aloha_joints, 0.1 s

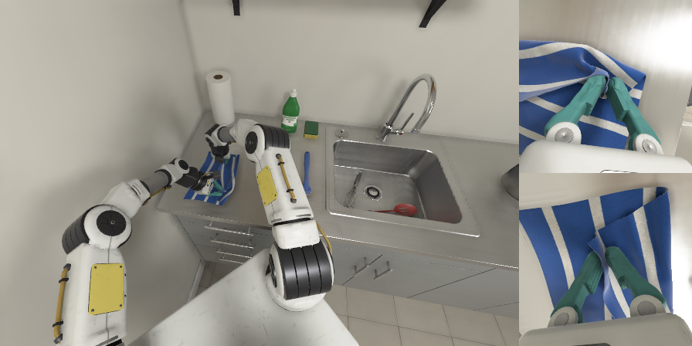R joints 25 69 29 66 -47 44 -125, 617 -281 932, 20 -12 -97, -63 -78 -4, 1. L joints -10 76 37 59 0 49 -121, 481 -187 944, -23 -54 -81, -65 70 -29, 2. Torso joints 763. Camera 7 -45 1659, 50 -35 -79, -57 -82 0
[-0.181, 1.328, 0.646, 1.036, 0.005, 0.853, -2.114, 0.03, 0.443, 1.199, 0.511, 1.145, -0.813, 0.760, -2.176, 0.02, 0.763]

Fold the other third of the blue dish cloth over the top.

[-0.183, 1.329, 0.646, 1.029, 0.005, 0.860, -2.113, 0.49, 0.443, 1.199, 0.511, 1.145, -0.813, 0.760, -2.176, 0.00, 0.763]
